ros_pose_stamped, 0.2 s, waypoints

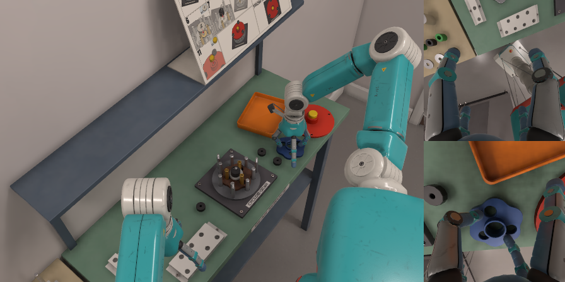R 240 -573 22, -1 0 -100, -97 -26 1, 50, tips 0 -32 123, 91 0 113, 0 31 123, -91 0 113. L 418 17 323, 0 0 -100, 0 -100 0, 126, tips 0 73 123, 73 0 123, 0 -73 123, -73 0 123. Camera 197 328 1100, 21 -61 -77, -96 -27 -5
right_pose: {position: {x: 0.2403, y: -0.5725, z: 0.0219}, orientation: {x: 0.792, y: -0.610, z: -0.004, w: 0.001}}
right_gripper: {position: 0.0497}
right_thumb: {thumb_x: 0.0000, thumb_y: -0.0319, thumb_z: 0.1227}
right_index: {index_x: 0.0914, index_y: 0.0000, index_z: 0.1126}
right_middle: {middle_x: 0.0000, middle_y: 0.0312, middle_z: 0.1228}
right_ring: {ring_x: -0.0912, ring_y: 0.0000, ring_z: 0.1127}
left_pose: {position: {x: 0.4184, y: 0.0172, z: 0.3225}, orientation: {x: 1.000, y: 0.000, z: -0.001, w: 0.000}}
left_gripper: {position: 0.1261}
left_thumb: {thumb_x: 0.0000, thumb_y: 0.0727, thumb_z: 0.1231}
left_index: {index_x: 0.0728, index_y: 0.0000, index_z: 0.1231}
left_middle: {middle_x: 0.0000, middle_y: -0.0728, middle_z: 0.1231}
left_ring: {ring_x: -0.0728, ring_y: 0.0000, ring_z: 0.1231}

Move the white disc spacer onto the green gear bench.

right_pose: {position: {x: 0.2395, y: -0.5729, z: 0.0222}, orientation: {x: 0.792, y: -0.610, z: -0.005, w: 0.001}}
right_gripper: {position: 0.0422}
right_thumb: {thumb_x: 0.0000, thumb_y: -0.0253, thumb_z: 0.1212}
right_index: {index_x: 0.0944, index_y: 0.0000, index_z: 0.1099}
right_middle: {middle_x: 0.0000, middle_y: 0.0216, middle_z: 0.1203}
right_ring: {ring_x: -0.0950, ring_y: 0.0000, ring_z: 0.1096}
left_pose: {position: {x: 0.4187, y: 0.0170, z: 0.3225}, orientation: {x: 1.000, y: 0.000, z: -0.001, w: 0.000}}
